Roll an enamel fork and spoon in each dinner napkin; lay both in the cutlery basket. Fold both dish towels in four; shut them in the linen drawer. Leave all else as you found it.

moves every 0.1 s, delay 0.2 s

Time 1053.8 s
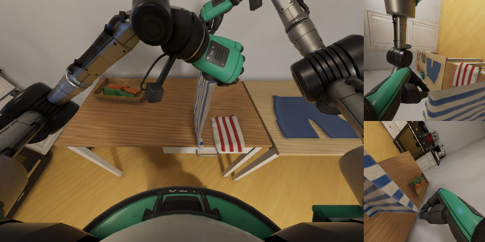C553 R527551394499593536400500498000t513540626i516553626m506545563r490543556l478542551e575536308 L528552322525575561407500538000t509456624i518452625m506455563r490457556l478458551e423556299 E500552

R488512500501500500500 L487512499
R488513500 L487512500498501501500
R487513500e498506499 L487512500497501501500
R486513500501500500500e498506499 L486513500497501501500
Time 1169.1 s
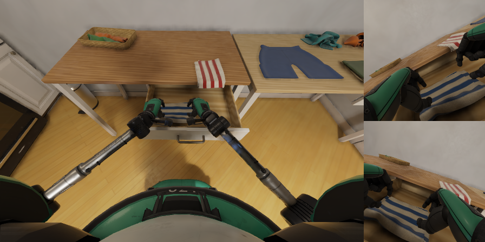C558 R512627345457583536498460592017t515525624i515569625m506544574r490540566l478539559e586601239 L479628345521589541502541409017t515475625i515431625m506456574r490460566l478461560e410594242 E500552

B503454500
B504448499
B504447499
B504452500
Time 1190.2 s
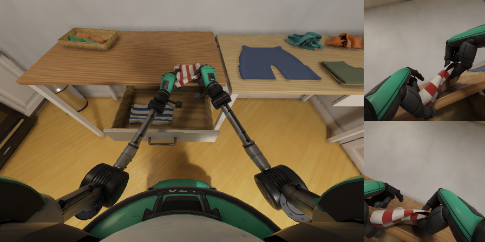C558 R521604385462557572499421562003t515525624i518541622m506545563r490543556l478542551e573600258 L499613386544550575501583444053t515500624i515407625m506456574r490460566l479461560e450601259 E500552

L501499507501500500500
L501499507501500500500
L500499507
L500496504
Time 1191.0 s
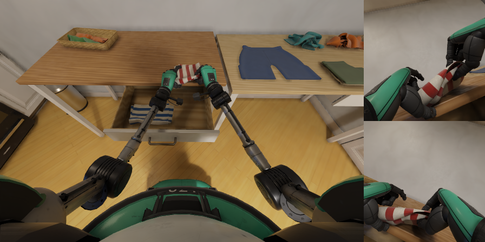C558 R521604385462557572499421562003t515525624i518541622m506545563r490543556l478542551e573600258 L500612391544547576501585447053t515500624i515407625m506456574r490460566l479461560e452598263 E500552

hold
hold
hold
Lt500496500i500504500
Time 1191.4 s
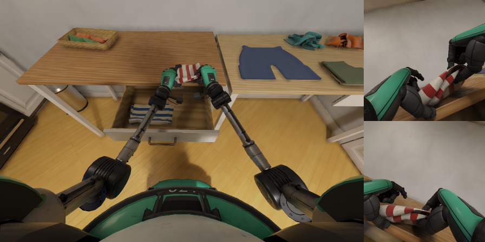C558 R521604385462557572499421562003t515525624i518541622m506545563r490543556l478542551e573600258 L500610391544548576501584446053t515500624i515407625m506456574r490460566l479461560e451599263 E500552

Lt500490500i500510500
Lt500487500i500513500
Lt500487500i500513500
Lt500489500i500511500
Lt500492500i500505500
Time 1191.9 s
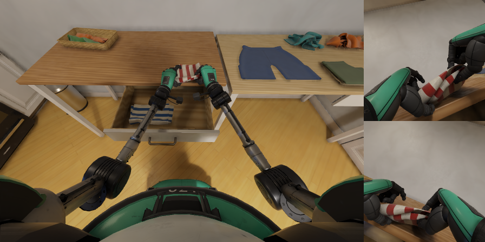C558 R521604385462557572499421562003t515525624i518541622m506545563r490543556l478542551e573600258 L500610391544548576501584446037t515489624i515418625m506456574r490460566l479461560e451599263 E500552

Lt500498500i500504500
Lt500498500
Lt501500500
Lt500493499i500508499m500500498r500500499l500500499
Lt500499500i500501500m499500500r500500501l501500500
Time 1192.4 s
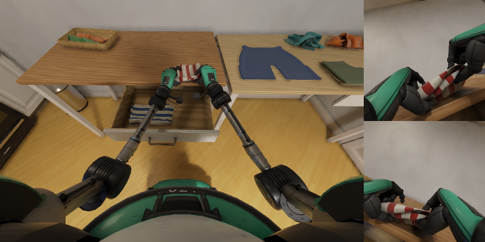C558 R521604385462557572499421562003t515525624i518541622m506545563r490543556l478542551e573600258 L500610391544548576501584446024t515481624i515427625m506456574r490460566l479461560e451599263 E500552

Lt500493499i501507499m500500499r500500499l500500499
Lt500502501i500496501m500500501r500500501l500500501
L500500498498500500500
L500501497497500500500
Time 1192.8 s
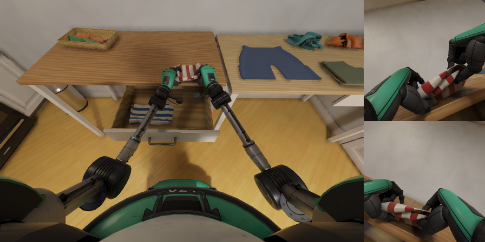C558 R521604385462557572499421562003t515525624i518541622m506545563r490543556l478542551e573600258 L500610391544548576501584446017t515477624i516432625m506457573r490460566l479461559e451599263 E500552

L499502497497500500500t500501500
L499503497497500500500
L499503497497500500500
L500503497497500500500
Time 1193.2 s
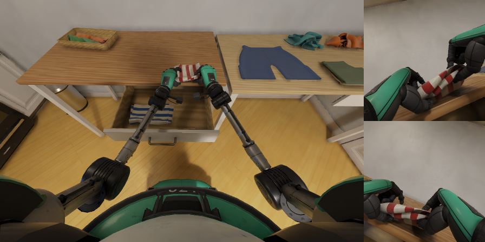C558 R521604385462557572499421562003t515525624i518541622m506545563r490543556l478542551e573600258 L500611390544551574501582443022t515479625i515427626m506457574r490460566l478461560e450599262 E500552

L500503497497500500500
L500503497497500500500
hold
hold
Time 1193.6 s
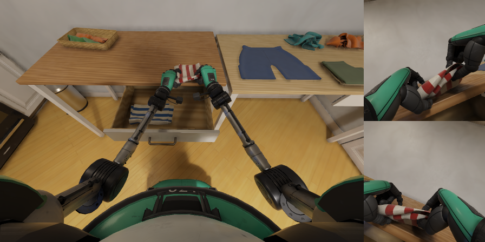C558 R521604385462557572499421562003t515525624i518541622m506545563r490543556l478542551e573600258 L500612388544554572501579439022t515479625i515427626m506457574r490460566l478461560e449599261 E500552

hold
L500500499t500494500i500506500
hold
L500501498499500500500i500507500
L500501498t500495500i500507500
L500501498t500495500i500507500
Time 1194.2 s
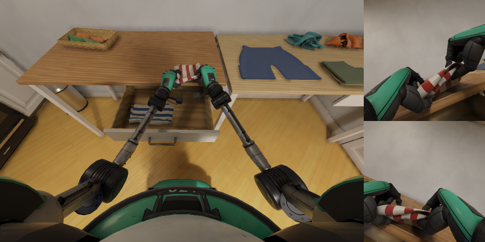C558 R521604385462557572499421562003t515525624i518541622m506545563r490543556l478542551e573600258 L500613388544555571501579439017t515475625i516431626m506457574r490460566l478461560e449600261 E500552

L500500498i500507500
L500500498499500500500t500495500i501507500
L500501498t500495500i501507500
Lt500495500i501507500
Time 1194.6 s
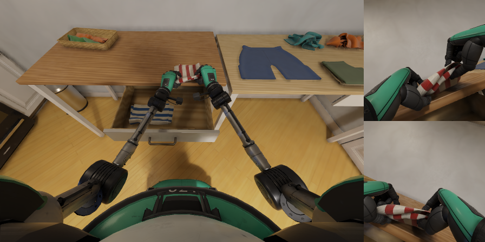C558 R521604385462557572499421562003t515525624i518541622m506545563r490543556l478542551e573600258 L500613387544555571501578438007t515470625i516439626m506456574r490460566l478461560e449600260 E500552

Lt500495500i501507499
Lt500494500i501508498
Lt500494499
Lt499492499
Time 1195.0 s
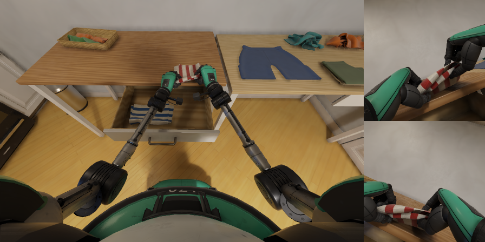C558 R521604385462557572499421562003t515525624i518541622m506545563r490543556l478542551e573600258 L500614387544556570501578437000t516466625i517447626m506456574r490460566l478461560e448600260 E500552

Lt500491497i501508497r500500499l501500499
Lt501484495i502514495m500500497r500500497l501500497
Lt502479492i504521491
Lm500500497r500500497l501500497
Lm500500497r500500497l501500497
Lm500500497r500500497
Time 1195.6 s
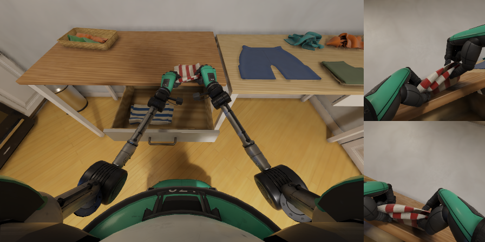C558 R521604385462557572499421562003t515525624i518541622m506545563r490543556l478542551e573600258 L500614387544556570501578437000t515464625i517448626m506456572r490460564l479461558e448600260 E500552

Lm500500497r500500497l500500498
Lm500500497r500500497l500500498
Lm500500497l500500498
Lm500500497r500499497l500499498
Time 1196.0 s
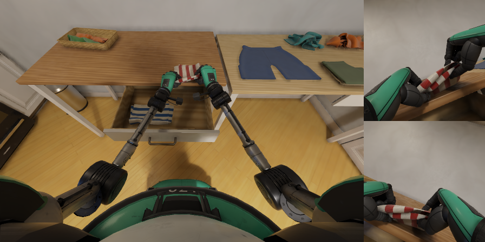C558 R521604385462557572499421562003t515525624i518541622m506545563r490543556l478542551e573600258 L500614387544556570501578437000t515464625i517448626m506456569r490460561l479461555e448600260 E500552

Lm500500497
R500499500 L499498500m500500497l500499499
R500495500499500500500 L499492498499500500500r499499499l500499499
R500491500497500499500 L499485497497501499500m500499498
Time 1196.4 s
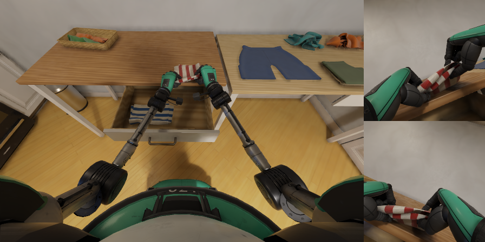C558 R521604385462557572499421562003t515525624i518541622m506545563r490543556l478542551e573600258 L500614387544556570501578437000t515464625i517448626m506456565r490459557l479460552e448600260 E500552

R500489499496500499500 L499482495497501499500r500499499l500499499
R499489498496500499500 L499480495497501499500r500498499l500499499
R499489498496501500500 L499481495497500500500
R499487498496501500500e513493508 L499480496497501500500
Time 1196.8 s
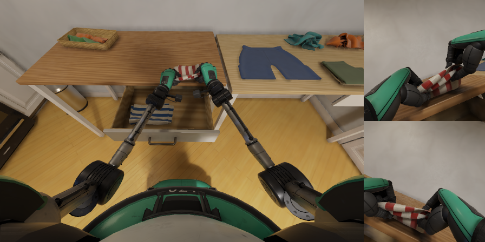C558 R521601385462560570498423564003t515525624i518541622m506545563r490543556l478542551e576599260 L499609386545557568501576435000t515464625i517448626m506455563r490459557l478459551e445600260 E500552

R499485498496501499500e514491509 L499480495496501499500
R498483498496500499500 L499479495496501499500
R498481497496500499500 L498478496497501499500
R499481497496501499500 L498478496497501499500
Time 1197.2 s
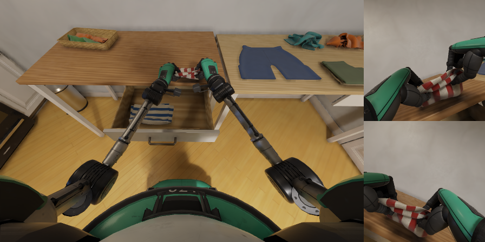C558 R521597384464564568499427568003t516525624i518541622m506545563r490543556l478542551e581596263 L499601383546560565501573431000t515464625i517448626m506454563r490457556l478458551e441600260 E500552

R498480497496501499500 L498478496497501499500
R498480497497500499500 L498479496497501499500
R499479497497500499500 L498479497497501500500
R499481497497501499500 L498479497496501500500
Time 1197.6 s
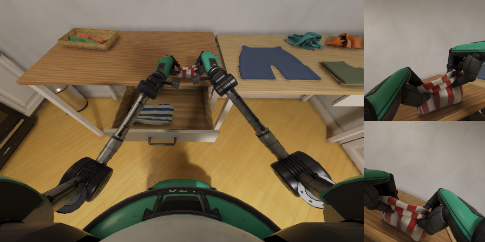C558 R520589383465568564499431573003t516525624i518541622m506545563r490543556l478542551e584593266 L499593382548563561502569428000t515464625i517448626m506454563r490457556l478458551e437598262 E500552

R499480497497501499500 L498479496496501499500
R498481496496500499500 L498479495497501499500
R499480496496500499500 L499480494497500499500
R500481496496501499500 L499482494496500499500
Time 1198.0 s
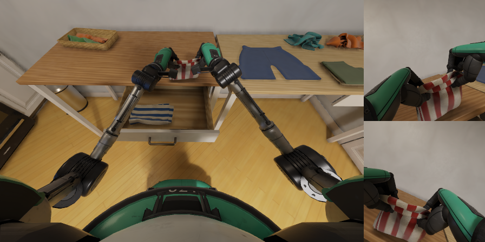C558 R519581382466571562498434575003t516525624i518541622m506545563r490543556l478542551e586590270 L498584380549565558501566424000t515464625i517448626m506454563r490457556l478458551e434596265 E500552

R500482495496501499500 L499482493496501499500
R499482493497501499500 L499482493496501499500
R499483493497501499500 L498483492496501499500
R499483494496501499500 L499483492497501499500
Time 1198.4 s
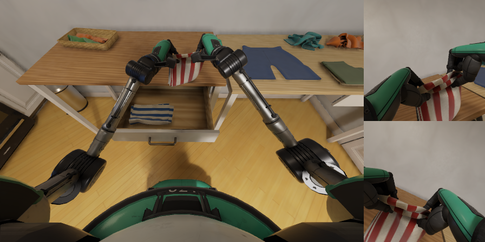C558 R519574380468575558498439579003t516525624i518541622m506545563r490543556l478542551e587587274 L498577378550567554502562421000t515464625i517449626m506454563r490457556l478458551e432595267 E500552

R499486495496500499500 L499485493497501499500
R500491496497500499500 L500490495496501499500
R500499498498500499500 L499498498
R500506501 L499505500
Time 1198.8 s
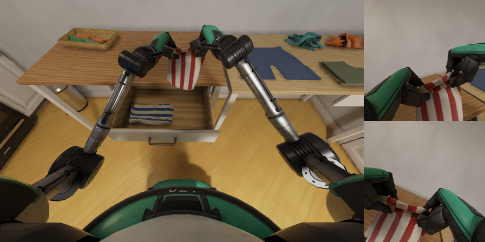C558 R519567377469578554498443582003t516525624i518541622m506545563r490543556l478542551e587584277 L497571375552569550502558418000t515464625i517449626m506454563r490457556l478458551e431593269 E500552

R500513503 L499512502
R500516504 L500516504
R500517504e501503496 L500518505
R500517504e501503496 L500518505
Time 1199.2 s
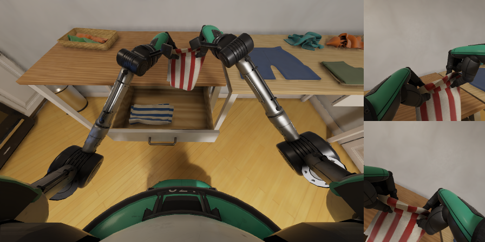C558 R519569377470579553498444583003t516525624i518541622m506545563r490543556l478542551e586585277 L497572374552570548501556417000t515464625i517449626m506454563r490457556l478458551e431593269 E500552

R500517504e499504496 L500517505
R499517505e498504496 L500516505
R499517506e497503497 L500516506
R500516507e497503498 L500516507
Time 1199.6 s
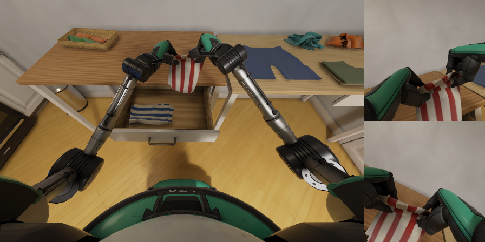C558 R519576379470579553498444583003t516525624i518541622m506545563r490543556l478542551e586586275 L497579376552570548501556417000t515464625i517449626m506454563r490457556l478458551e431594267 E500552

R501516507e497503499 L500517507
R501517508e497503499 L500517506
R500516508e496502499 L500517507
R500515507e496502500 L500515507
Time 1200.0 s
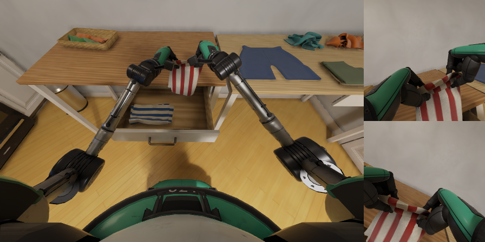C558 R519583382470580553498444583003t516525624i518541622m506545563r490543556l478542551e585587274 L497586379552570548501556417000t515464625i517449626m506454563r490457556l478458551e432594267 E500552

R500510504500501500500e497501500 L500509504
Re498501500
hold
hold
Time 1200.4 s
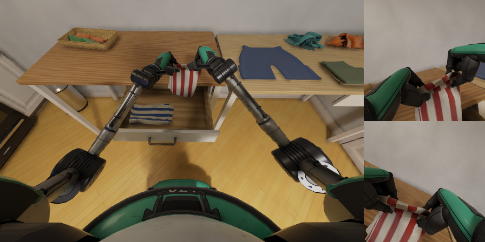C558 R519589385470580553498444583003t516525624i518541622m506545563r490543556l478542551e584588274 L497592382552570548501556417000t515464625i517449626m506454563r490457556l478458551e432595267 E500552

hold
hold
hold
hold
hold
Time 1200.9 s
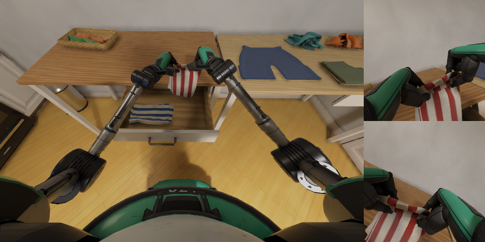C558 R519589385470580553498444583003t516525624i518541622m506545563r490543556l478542551e584588274 L497593382552570548501556417000t515464625i517449626m506454563r490457556l478458551e432595267 E500552

hold
hold
hold
hold
hold
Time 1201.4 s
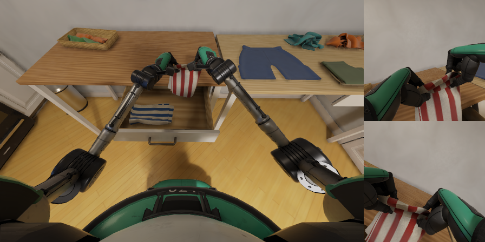C558 R518589385470580553498444583003t516525624i518541622m506545563r490543556l478542551e584588274 L497593382552570548501556417000t515464625i517449626m506454563r490457556l478458551e432595267 E500552

R500503502 L500505502
R501507503 L501510504
R501509504 L501514504
R501509504 L501514504
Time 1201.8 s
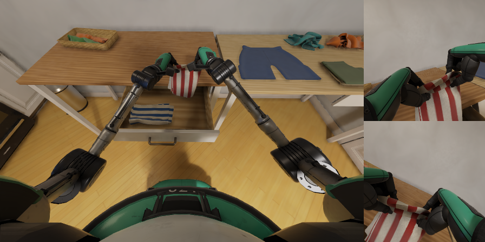C558 R519590385470580553498444583003t516525624i518541622m506545563r490543556l478542551e584588274 L497594382552570548501556417000t515464625i517449626m506454563r490457556l478458551e432595267 E500552

R501509504 L501514504
R501509503 L502513504
R500510501 L501513502
R500512498 L500513499
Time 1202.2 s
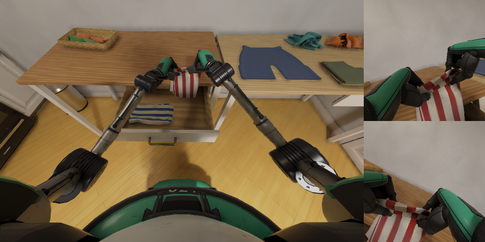C558 R519594387470580553498444583003t516525624i518541622m506545563r490543556l478542551e583589274 L498600384552570548501556417000t515464625i517449626m506454563r490457556l478458551e434595267 E500552

R499513497500501499500 L499514498
R500514496 L500514497
R500513493499501499500 L500512495499500500500
R500511491498500499500 L500511493498500500500
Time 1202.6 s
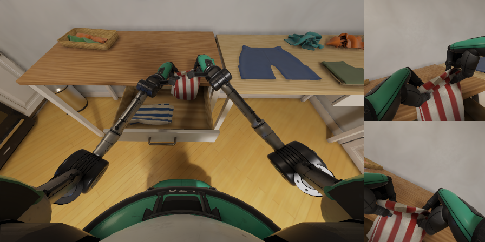C558 R519599386471580553498444583003t516525624i518541622m506545563r490543556l478542551e582590272 L498605384552570548501556417000t515464625i517449626m506454563r490457556l478458551e434595266 E500552

R500510489498500499500 L499509491498500499500
R501510489498500500500 L499510490498500499500
R500510489497500500500 L500509490498500499500
R500511488497500499500 L501509491497501500500
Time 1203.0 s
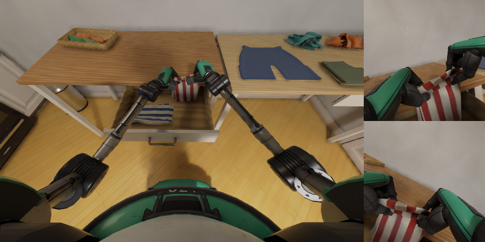C558 R519604382472581551498446584003t516525624i518541622m506545563r490543556l478542551e582592269 L498610381553571547502554416000t515464625i517449626m506454563r490457556l478458551e434597264 E500552

R499511488498501499500 L501510491497501500500
R500512488498501499500 L500510490497500499500
R500510489497500499500 L500510489497500499500
R501510489496500499500 L500509489497500500500
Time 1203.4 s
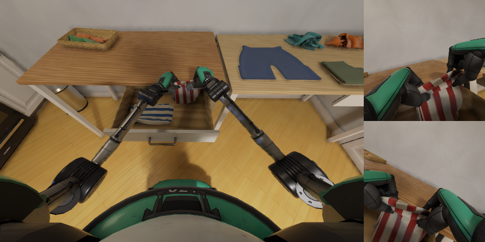C558 R519609378473583549498449586003t516525624i518541622m506545563r490543556l478542551e583594266 L498614377554572543501551414000t515464625i517449626m506454563r490457556l478458551e433598261 E500552

R501510489497500499500 L500509489497501500500
R500511488497501499500 L500510489497501500500e494501494
R499511487496501499500 L500510489497500500500e495501494
R498509488496500499500 L500509489497500499500e497502493
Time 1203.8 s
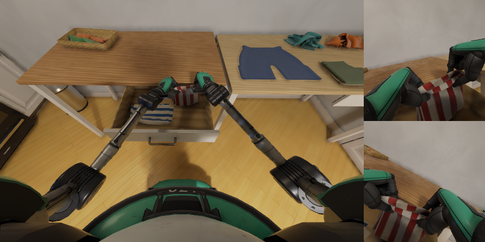C558 R520614373475586545498453588003t516525624i518541622m506545563r490543556l478542551e583595263 L498619373554574540502547412000t515464625i517449626m506454563r490457556l478458551e433599258 E500552

R499510489497500499500 L500509488496500499500e498502492
R500510489497501499500 L500508489
R500510488497501499500e503501495 L500508490497500500500
R500511488496500499500 L500508490496501500500
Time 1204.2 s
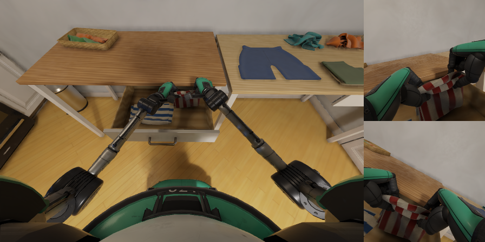C558 R519618368476588541498457590003t516525624i518541622m506545563r490543556l478542551e584596260 L498623368555575537502543410000t515464625i517449626m506454563r490457556l478458551e431600255 E500552

R500511488496500498500 L500509489496501499500
R500510489497500498500 L500510488497500499500
R500510489497501499500 L500510487497500500500
R500511488496501499500 L500508488496500500500
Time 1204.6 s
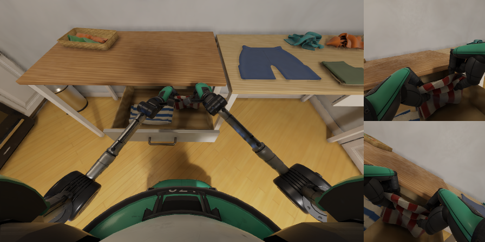C558 R519622363478590537498462592003t516525624i518541622m506545563r490543556l478542551e585597258 L498626363556576533502538408000t515464625i517449626m506454563r490457556l478458551e430600252 E500552

R500511487496500499500 L500508488496500500500
R500511487496500499500 L500509489496500500500
R500511487496500499500 L500509489497500500500
R500511487496500499500 L500509489496500500500
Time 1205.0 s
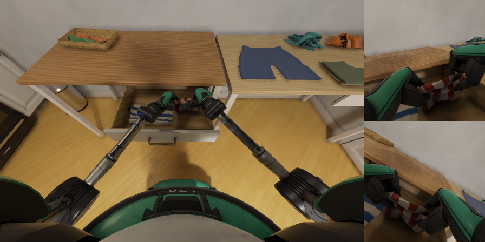C558 R520627358480592532498466594003t516525624i518541622m506545563r490543556l478542551e585598255 L498630358556578529502534406000t515464625i517449626m506454563r490457556l478458551e430601248 E500552

R500512487497500499500 L500508489496500500500
R500512487497500499500 L500509488496500500500
R500512488496500499500 L500509488496500500500
R500511488496501499500 L500508489497501500500
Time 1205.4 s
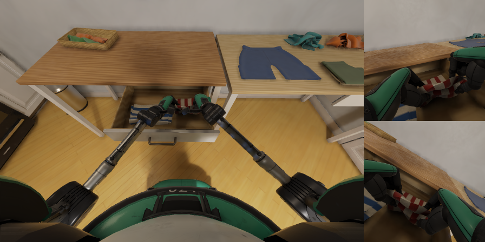C558 R519632352481594528498471596003t516525624i518541622m506545563r490543556l478542551e586598252 L498634354556579525502529404000t515464625i517449626m506454563r490457556l478458551e430602245 E500552

R500511488496501499500 L500508489497501500500
R500510489497500499500 L500509489496500500500
R501506493498500500500 L500505493
L500502497
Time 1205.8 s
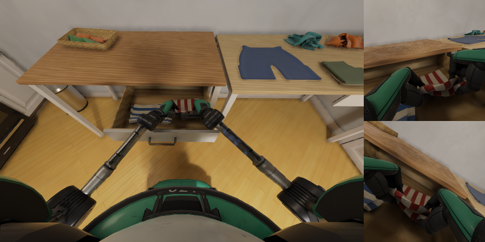C558 R520636347483596523498476597003t516525624i518541622m506545563r490543556l478542551e586599249 L499638349556580521502524403000t515464625i517449626m506454563r490457556l478458551e429602242 E500552

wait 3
R500500500
R500501499 L500500499
R500503496500500499500 L500502497500500501500
R500506493 L500505494500500502500
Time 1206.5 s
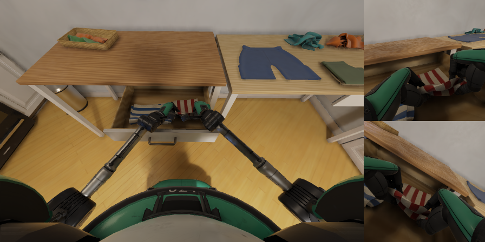C558 R520638346482596522498478597003t516525624i518541622m506545563r490543556l478542551e586599248 L499639347556581520502522403000t515464625i517449626m506454563r490457556l478458551e429603241 E500552

R500508492500500499500 L499506492500500502500
R499508493500500499500 L499505492500499502500
R500506496
R500502498
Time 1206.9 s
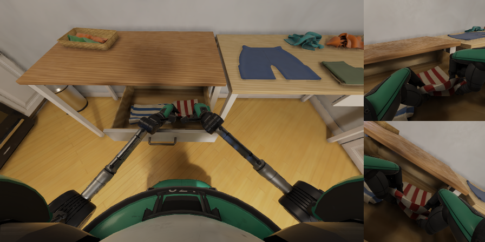C558 R520640344483596522498478597003t516525624i518541622m506545563r490543556l478542551e586600246 L499641345554582520501522403000t515464625i517449626m506454563r490457556l478458551e430603239 E500552

L500499500
hold
hold
Ri502491495 Lt502480493i504518492
Rt500507499i500503501m500499503r500498502l500499501 Lt501492496i501506497m500501504r500501502l501501502
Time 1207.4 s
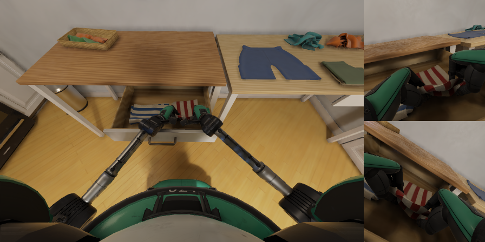C558 R520641343484596522498478597003t516525624i518541622m506545563r490543556l478542551e586600245 L499642344553583520502522403000t515464625i517449626m506454563r490457556l478458551e431603238 E500552

Rt499498500i497523504m500499506r500498504l501498506 L500499500t500509499i499486500m500501506r500501504l501502505
Rt499492500i497528503m500498509r500498509l501498505 Lt500518500i499476500m500501508r500502509l501502508
Rt499490501i497531501m500499508r500499508l500499504 L500499500t500520500i499475499m500501508
Ri499518500m500499504r500499505 Lt500513500i499485500m500502505
Rm500500502r500500502l500500502 Lt500505500m500500503r500500502l500500502
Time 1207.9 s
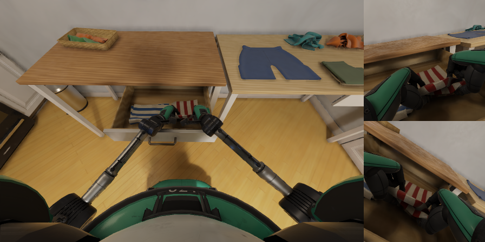C558 R520641343484596522498478597012t515524624i516559625m506543569r490541560l479540555e586600245 L499642344553583520502522403009t515471624i516438625m506456568r490459560l479460555e431603238 E500552

Ri500501500m500501502r500500501 Li500500501m500500501
Lt500499500i500501500
Rm500501501l500500502 Lt500499500
R500499500
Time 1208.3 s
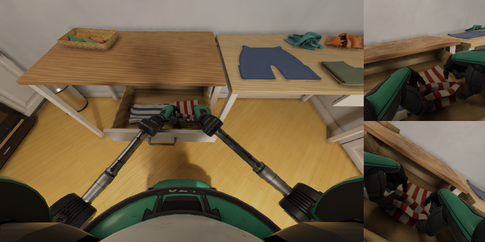C558 R520641343484596522498478597028t515517625i515576625m506543573r490540566l478539558e586600245 L499642344553582520502522403029t515483625i515423626m506457574r490459566l479461560e430603238 E500552

hold
L500499500
R500499500l501500500
R500498499 L500498499
R500495497499500500500 L500495495
